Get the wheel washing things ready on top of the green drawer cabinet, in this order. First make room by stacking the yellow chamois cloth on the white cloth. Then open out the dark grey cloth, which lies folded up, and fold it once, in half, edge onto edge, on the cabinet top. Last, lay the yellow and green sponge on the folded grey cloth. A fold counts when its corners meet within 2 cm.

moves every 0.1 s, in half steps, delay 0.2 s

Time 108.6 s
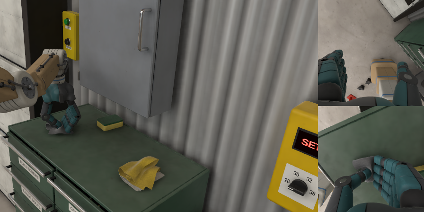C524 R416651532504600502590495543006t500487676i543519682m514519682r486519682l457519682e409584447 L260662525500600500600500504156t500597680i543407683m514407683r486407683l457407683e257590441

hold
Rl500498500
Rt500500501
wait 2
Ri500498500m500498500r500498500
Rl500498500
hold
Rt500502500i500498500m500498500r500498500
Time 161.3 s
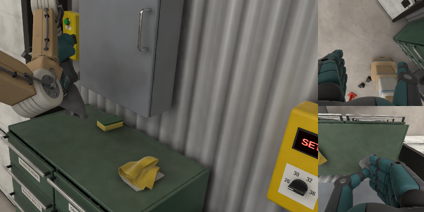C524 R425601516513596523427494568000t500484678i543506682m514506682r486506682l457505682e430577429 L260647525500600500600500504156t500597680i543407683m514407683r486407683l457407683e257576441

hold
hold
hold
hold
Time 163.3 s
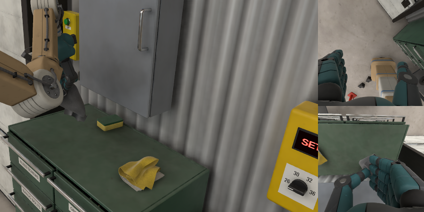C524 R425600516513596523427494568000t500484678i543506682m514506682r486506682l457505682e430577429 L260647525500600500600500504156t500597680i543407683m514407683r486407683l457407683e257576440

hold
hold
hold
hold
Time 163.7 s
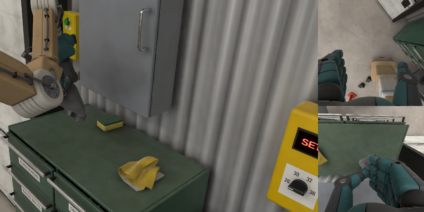C524 R425600516513596523427494568000t500484678i543506682m514506682r486506682l457505682e430577429 L260647525500600500600500504156t500597680i543407683m514407683r486407683l457407683e257576440

hold
hold
hold
hold
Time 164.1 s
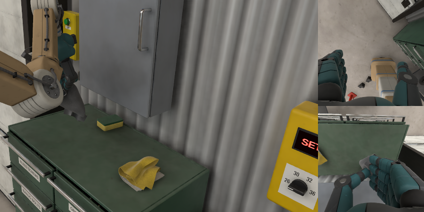C524 R425600516513596523427494568000t500484678i543506682m514506682r486506682l457505682e430577429 L260647525500600500600500504156t500597680i543407683m514407683r486407683l457407683e257576440

hold
hold
hold
hold
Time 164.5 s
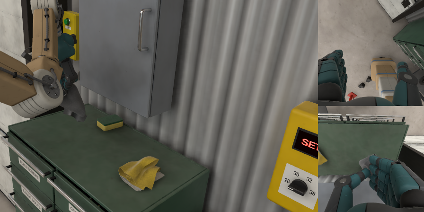C524 R425600516513596523427494568000t500484678i543506682m514506682r486506682l457505682e430577429 L260647525500600500600500504156t500597680i543407683m514407683r486407683l457407683e257576440

L506494494514502500500t500499500i500501500m500501500r500501500l500501500
L514492490528504498500
L518494482534504498500t500497501
L518494484536504498500t500499500
L520496486536506498500t500498501i500501500m500501500r500501500l500501500
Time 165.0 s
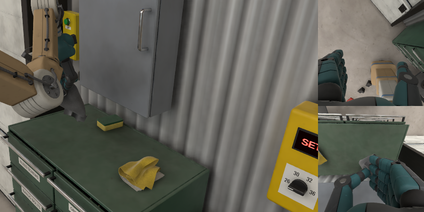C524 R425601516513596523427494568000t500484678i543506682m514506682r486506682l457505682e430577429 L262646524500600510600500502156t500596680i543407684m514407684r486407684l457407684e257584433

L518494488536506498500t500500499
L518494488538506498500t500497501i500501501m500501501r500501501l500501501
L518494488538506498500t500501499i500501500m500501500r500501500l500501500
L524492486534506498500t500499500
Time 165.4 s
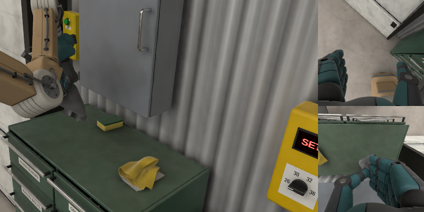C524 R425600516513596523427494568000t500484678i543506682m514506682r486506682l457505682e430577429 L266645522502593536600499498156t500594681i543408684m514408684r486408684l457408684e258598416

L534488484526508498500t500492503i500504501m500504501r500504501l500504501
L540488484522510496500t500498500i500502500m500502500r500502500l500502500
L540488486522510496500t500498501i500501500m500501500r500501500l500501500
L536488484522510496500t500493503i500503501m500503501r500503501l500503501
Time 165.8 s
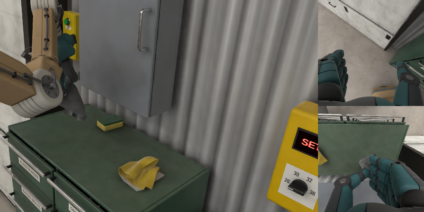C524 R425600516513596523427494568000t500484678i543506682m514506682r486506682l457505682e430577429 L274643520506581559600499491154t500591682i543411684m514411684r486411684l457411684e266607398

L536486484520510496500t500500498i500501499m500501499r500501499l500501499
L536486482520510496500t500499498i500503499m500503499r500503499l500503499
L538488484522510496500i500502499m500502499r500502499l500502499
L538488484522510496500t500499499i500504500m500504500r500504500l500504500
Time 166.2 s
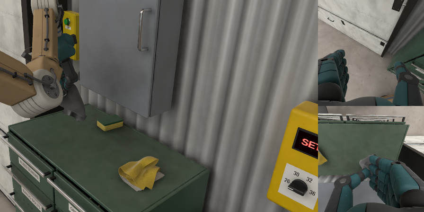C524 R425600516513596523427494568000t500484678i543506682m514506682r486506682l457505682e430577429 L282640517513570570599499483148t500587683i543413684m514413684r486413684l457413684e274610388

L530488488516508496500t500497499i500504500m500504500r500504500l500504500
L516490492510504498500t500496501i500502500m500502500r500502500l500502500
Lt500501500
Lt500499500i500501500m500501500r500501500l500501500
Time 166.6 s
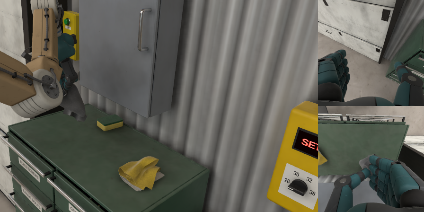C524 R425600516513596523427494568000t500484678i543505682m514506682r486506682l457505682e430577429 L290638515519560578597500477143t500586681i543417684m514417684r486417684l457417684e280611381

Lt500490502i500504501m500504501r500504501l500504501
Lt500498500i500501500m500501500r500501500l500501500
Lt500495501i500502500m500502500r500502500l500502500
Lt500503498i500498499m500498499r500498499l500498499
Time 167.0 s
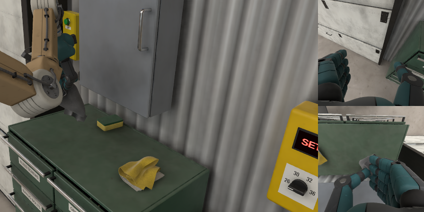C524 R425600516513596523427494568000t500484678i543506682m514506682r486506682l457505682e430577430 L290638515519559578597500477140t500585681i543419684m514419684r486419684l457419684e280611380

L498494494i500499499m500499499r500499499l500499499
hold
Lt500502499
hold
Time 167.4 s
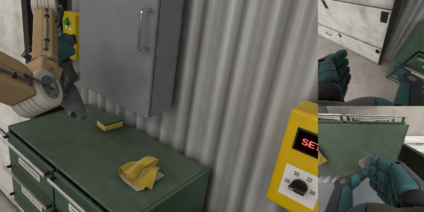C524 R425600516513596523427494568000t500484678i543505682m514506682r486506682l457505682e430577429 L290638515519559578597500477138t500583681i543419684m514419684r486419684l457419684e280611380

hold
hold
hold
hold
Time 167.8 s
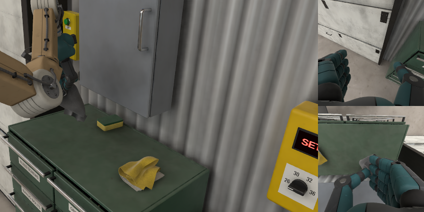C524 R425600516513596523427494568000t500484678i543505682m514506682r486506682l457505682e430577429 L290638514519559578597500477140t500584680i543419683m514419683r486419683l457419683e280611380

hold
hold
L496496502498506486500t500501500i500499500m500499500r500499500l500499500
L494494504494512472500t500502500i500498500m500498500r500498500l500498500
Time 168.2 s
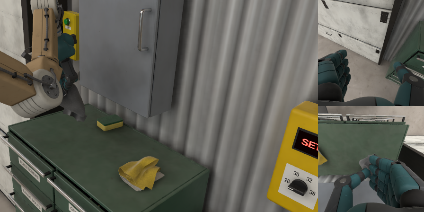C524 R425600516513596523427494568000t500484678i543506682m514506682r486506682l457505682e430577429 L290638514519559578597500477140t500584680i543419683m514419683r486419683l457419683e280611380

L490492506494512466500
L492492506494512466500t500502500
L494494506494514466500t500502500i500498500m500498500r500498500l500498500
L494492508496514466500t500502500
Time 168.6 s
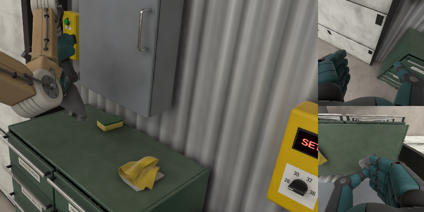C524 R425600516513596523427494568000t500484678i543506682m514506682r486506682l457505682e430577430 L290637516538556573593477470143t500586680i543417683m514417683r486417683l457417683e264611384

L492492508496514466500t500503500i500497500m500497500r500497500l500497500
L492492508494512466500t500502500i500499500m500499500r500499500l500499500
L492492506494512466500t500503500i500497500m500497500r500497500l500497500
L494492506494512466500i500499500m500499500r500499500l500499500
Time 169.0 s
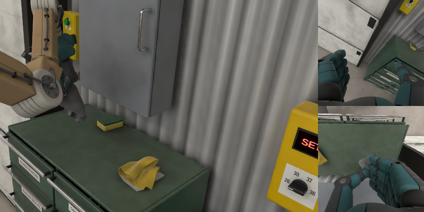C524 R425600516513596523427494568000t500484678i543505682m514506682r486506682l457505682e430577429 L289636518556548567582457463148t500589680i543414683m514414683r486414683l457414683e253609389

L494492508494512466500t500503500i500497500m500497500r500497500l500497500
L496492508496512468500t500501501i500499501m500499501r500499501l500499501
L494494506496512468500t500503501i500497501m500497501r500497501l500497501
L494494506494512468500t500501500i500499500m500499500r500499500l500499500
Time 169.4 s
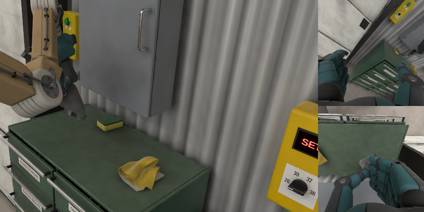C524 R425600516513596523427494568000t500484678i543505682m514506682r486506682l457505682e430577429 L289635520572535560565436459154t500592680i543412683m514412683r486412683l457412683e245606396

L494494506494512468500t500503500i500497500m500497500r500497500l500497500
L496494506494512468500t500503500i500497500m500497500r500497500l500497500
L496494506494512470500
L496492506496510472500
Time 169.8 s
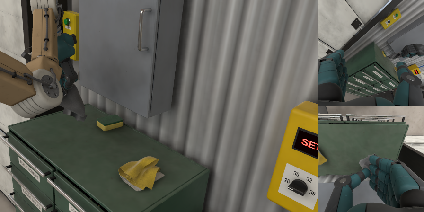C524 R425600516513596523427494568000t500484678i543506682m514506682r486506682l457505682e430577429 L288634522584517551543421457156t500594680i543409683m514409683r486409683l457409683e242600406

L496492502498506480500
L498492498
hold
hold
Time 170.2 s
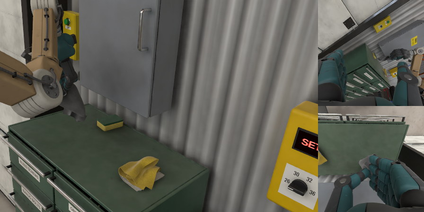C524 R425600516513596523427494568000t500484678i543506682m514506682r486506682l457505682e430577429 L288634523589502545524413456156t500597680i543407684m514407684r486407684l457407684e243592421

hold
hold
hold
hold
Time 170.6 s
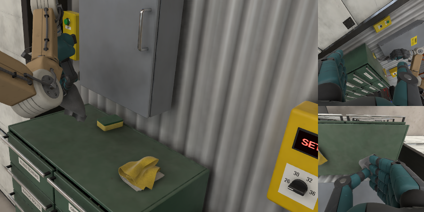C524 R425600516513596523427494568000t500484678i543505682m514506682r486506682l457505682e430577429 L288633523589503545525413457156t500597680i543407684m514407684r486407684l457407684e243592421

hold
L500494494
hold
hold
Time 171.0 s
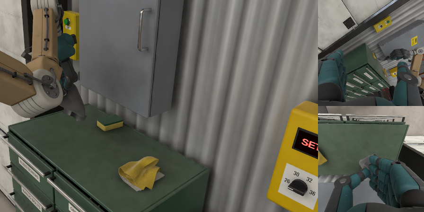C524 R425600516513596523427494568000t500484678i543506682m514506682r486506682l457505682e430577429 L288634524589503545525413457156t500597680i543407684m514407684r486407684l457407684e243592421

hold
hold
hold
hold
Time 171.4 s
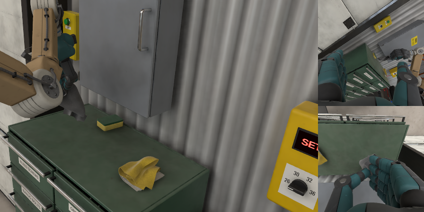C524 R425600516513596523427494568000t500484678i543506682m514506682r486506682l457505682e430577429 L288634524589503545525413457156t500597680i543407684m514407684r486407684l457407684e243592421

hold
hold
hold
hold
hold
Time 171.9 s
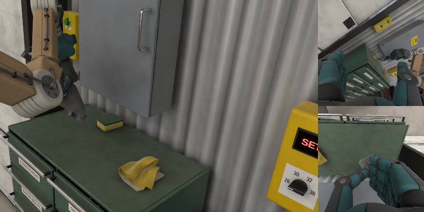C524 R425600516513596523427494568000t500484678i543506682m514506682r486506682l457505682e430577429 L288634524589503545525413457156t500597680i543407684m514407684r486407684l457407684e243592421

R498496496500488496500
R500496494498474494500
R500496492498468494500
R502496492498468492500
R500496492498468492500
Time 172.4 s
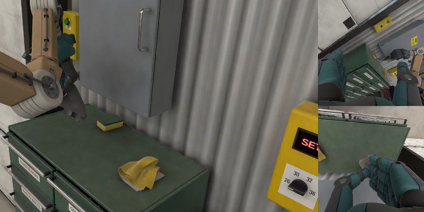C524 R425600516513596524419496558000t500484678i543506682m514506682r486506682l457505682e431577428 L288634524589503545525413457156t500597680i543407684m514407684r486407684l457407684e243592421

R500496494498470492500
R500496494498470492500
R502498494498470494500
R502498494498468494500
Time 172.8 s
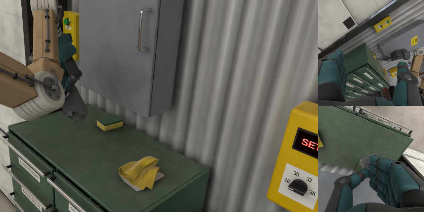C524 R426600515513596525408502540000t500484678i543505682m514506682r486506682l457505682e432578427 L288634523589503545525413457156t500597680i543407684m514407684r486407684l457407684e243592421

R502496494498468492500
R500496494498470492500
R500496494498470492500
R500496492498470492500
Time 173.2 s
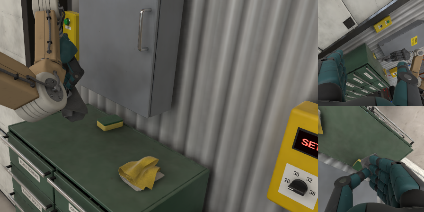C524 R426601514512596527402507516000t500484678i543505682m514506682r486506682l457505682e434578425 L288634523589503545525413457156t500597680i543407684m514407684r486407684l457407684e243592421

R500496492498470492500
R500496492496468492500
R502496494496468494500
R502496494498470494500
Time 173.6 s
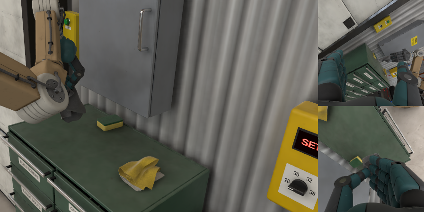C524 R427601513511595528401513493000t500484678i543505682m514506682r486506682l457505682e435578424 L288634523589503545525413457156t500597680i543407684m514407684r486407684l457407684e243592421

R502498492498470492500
R500498492498468492500
R500496494498468492500
R500494494498470492500
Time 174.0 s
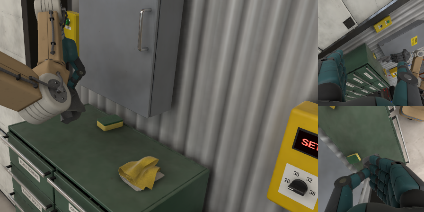C524 R427601512510596528408519467000t500484678i543505682m514506682r486506682l457505682e437577422 L288634524589503545525413457156t500597680i543407684m514407684r486407684l457407684e243592421

R500494494498470494500
R502496494498470494500
R502496494498472492500
R500496494500482496500
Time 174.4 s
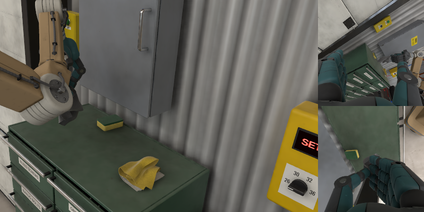C524 R428601512508596528419523445000t500484678i543505682m514506682r486506682l457505682e439577421 L288634523589503545525413457156t500597680i543407684m514407684r486407684l457407684e243592421

R498496496500494498500
hold
hold
hold
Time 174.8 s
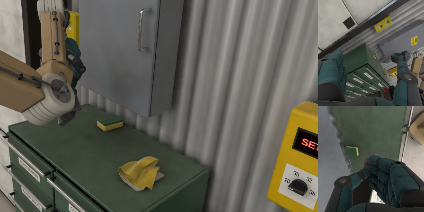C524 R428601511508596528427525437000t500484678i543505682m514506682r486506682l457505682e439577421 L288634523589503545525413457156t500597680i543407684m514407684r486407684l457407684e243592421

hold
hold
hold
hold
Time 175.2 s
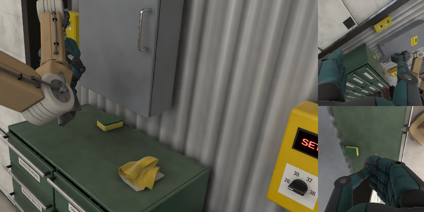C524 R428601511508596528427525437000t500484678i543505682m514506682r486506682l457505682e439577421 L288634524589503545525413457156t500597680i543407684m514407684r486407684l457407684e243592421

R520502470
R542506444498500500500
R558508434
R560510436
R554514440498500500500
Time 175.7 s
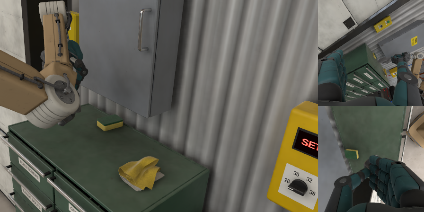C524 R433602506508596528427524437000t500484678i543505682m514506682r486506682l457505682e445576415 L287634524589503545525413457156t500596680i543407684m514407684r486407684l457407684e243592421

R544518448496500500500
R528528466492500502500
R512536482488500504500
R500540496486500504500
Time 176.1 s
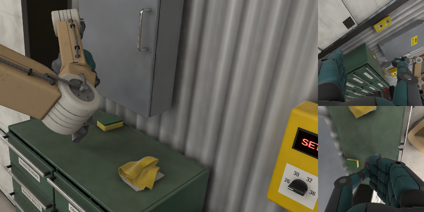C524 R445606494508596526427524436000t500484678i543505682m514506682r486506682l457505682e459569400 L288633523589503545525413457156t500596680i543407684m514407684r486407684l457407684e243591421

R494538504486500504500
R484534512490500502500
R474530518494500502500
R470528522494500500500
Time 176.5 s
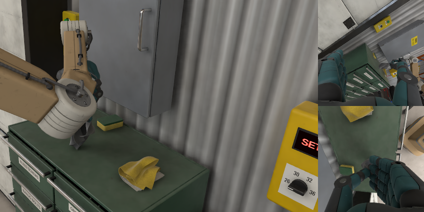C524 R446616493504599516426514434000t500484678i543505682m514506682r486506682l457505682e453575404 L288634524589503545525413457156t500596680i543407684m514407684r486407684l457407684e243591421

R468528524494500500500
R466526526496500502500
R466526526496500502500
R466524528496500500500
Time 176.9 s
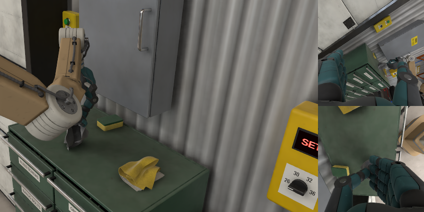C524 R440623498503599511426510433000t500484678i543505682m514506682r486506682l457505682e445580410 L288633523589503546525413457156t500596680i543407684m514407684r486407684l457407684e243591421

R464524530496500500500
R464526530
R464528528498500500500
R464526528498500500500
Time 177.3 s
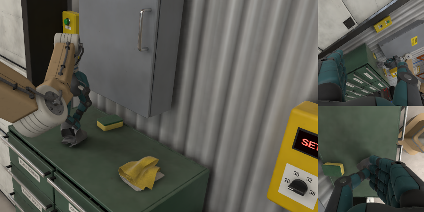C524 R433629504502600507426506433000t500484678i543505682m514506682r486506682l457505682e435583418 L288634524589503546525413457156t500596680i543407684m514407684r486407684l457407684e243592421

R464522530498500500500
R462520530498500500500
R460516532498500502500
R462516530
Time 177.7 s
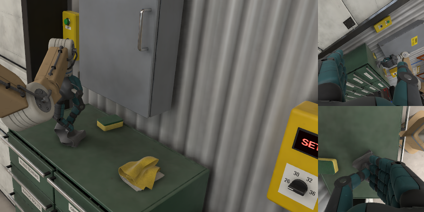C524 R426636511501600505426504433000t500484678i543505682m514506682r486506682l457505682e425584426 L288634524589503546525413457156t500596680i543407684m514407684r486407684l457407684e243592421

R462516530498500500500
R462516530
R462512534498500500500
R460514532
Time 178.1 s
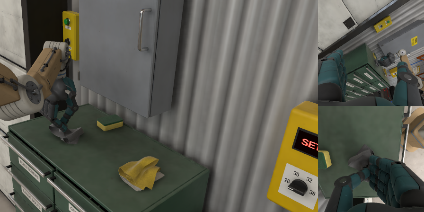C524 R418641519500600502426501433000t500484678i543505682m514506682r486506682l457505682e416582434 L288634524589503546525413457156t500596680i543407684m514407684r486407684l457407684e243592421

R462514528498500500500
R476508514
hold
hold
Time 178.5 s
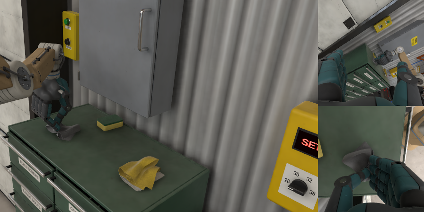C524 R409646526500600499426499433000t500484678i543505682m514506682r486506682l457505682e407575443 L288634524589503546525413457156t500596680i543407684m514407684r486407684l457407684e243592421

hold
hold
hold
R490476504
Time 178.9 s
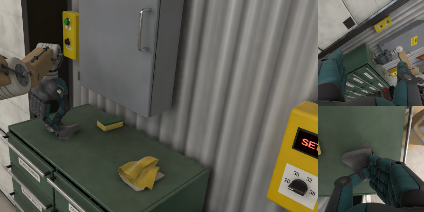C524 R409646527500600500426500433000t500484678i543505682m514506682r486506682l457505682e406575443 L288634523589503545525413457156t500596680i543407684m514407684r486407684l457407684e243592421

R480458510
R478448514
R480452512
R478460512
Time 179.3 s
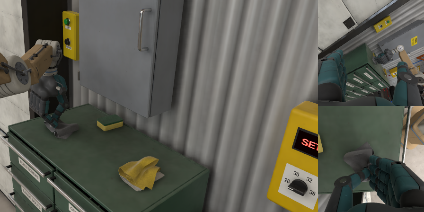C524 R407642529500600500426500433000t500484678i543505682m514506682r486506682l457505682e405573445 L288634524589503545525413457156t500596680i543407684m514407684r486407684l457407684e243592421

R474470512
R468482514
R462490518
R458498520
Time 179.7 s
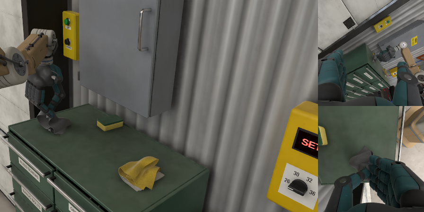C524 R402634533500600500426500433000t500484678i543505682m514506682r486506682l457505682e402569448 L287634524589503545525413457156t500596680i543407684m514407684r486407684l457407684e243592421

R458502520
R460506514
R476500504e456406540
R490494492e468416530
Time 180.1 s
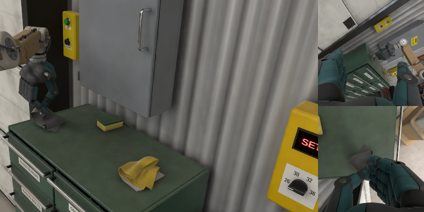C524 R393635539500600499426499433000t500484678i543505682m514506682r486506682l457505682e394559455 L287634524589503546525413457156t500596680i543407684m514407684r486407684l457407684e243592421

Re484452516
R502492478
hold
hold
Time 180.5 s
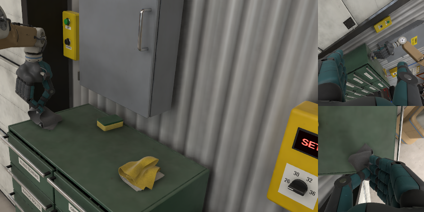C524 R389635542500600500426500433000t500484678i543505682m514506682r486506682l457505682e387543461 L287634524589503545525413457156t500596680i543407684m514407684r486407684l457407684e243592420

hold
hold
R504488482502504500500e526574474
R506480476504508500500e540616458
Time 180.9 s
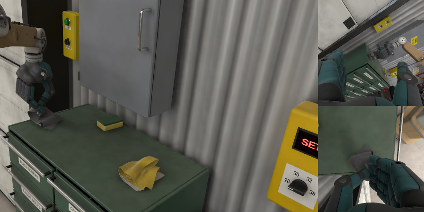C524 R390636542500600499426500433000t500484678i543505682m514506682r486506682l457505682e387542462 L287634524589503545525413457156t500596680i543407684m514407684r486407684l457407684e243592420

R512482466506510500500e532590464
R510482474506510502500
R508484482504510502500
R506484486502510500500
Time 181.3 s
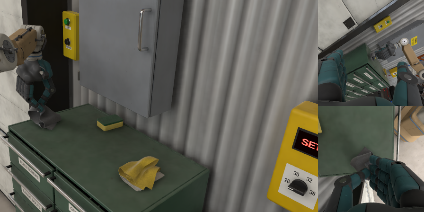C524 R391633539501600503422502437000t500484678i543505682m514506682r486506682l457505682e394562453 L287634524589503545525413456156t500596680i543407684m514407684r486407684l457407684e243592420

R510476486504514498500
R516462480508522500500
R522452472512528500500
R526450470512532500500
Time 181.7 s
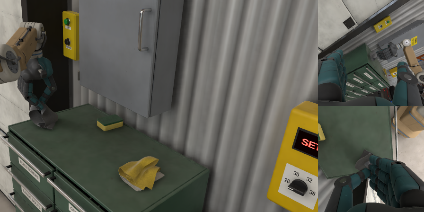C524 R393629537501600507416505445000t500484678i543505682m514506682r486506682l457505682e398568449 L287634524589503545525413457156t500596680i543407684m514407684r486407684l457407684e243591421

R524454472512532500500 L502492492
R520458478510532500500
R516466484508532504500
R512472488508530508500
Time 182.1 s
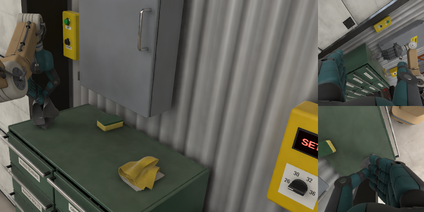C524 R398619532504599516406509467000t500484678i543505682m514505682r486506682l457505682e404577442 L288633523589503545525413456156t500596680i543407684m514407684r486407684l457407684e243592421

R512478490506530510500
R510480492506530510500
R508482492506530510500
R506482492508532510500
